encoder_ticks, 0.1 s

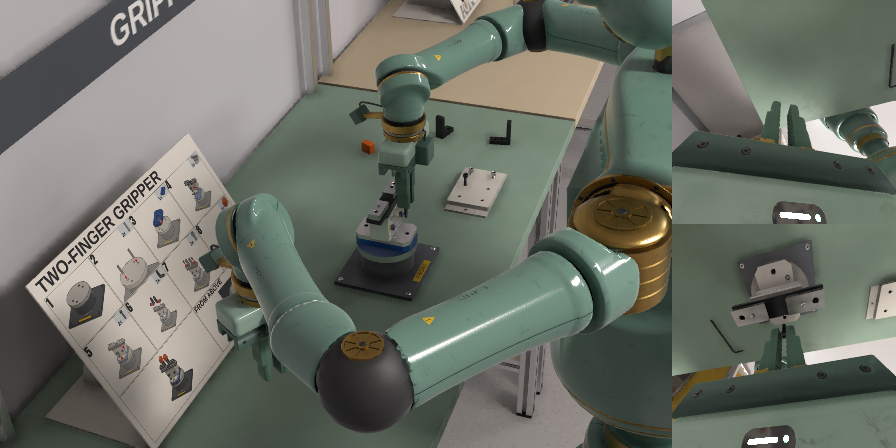R joints 81 39 -85 106 -135 108 -149, 440 -162 1004, -1 1 -100, 1 -100 -1, 8. L joints 93 61 -91 108 122 -106 52, 441 311 1050, 0 0 -100, -49 -87 0, 12. Torso joints 398. Base. Camera -51 1104 1923, 36 -73 -58, -91 -40 -6
2970,2495,1080,3255,517,3278,352,8,3101,2742,1009,3277,3436,838,2635,12,398,0,0,2048

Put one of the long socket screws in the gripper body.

2945,2494,1071,3248,504,3249,362,0,3101,2743,1009,3277,3436,838,2635,12,398,0,0,2048
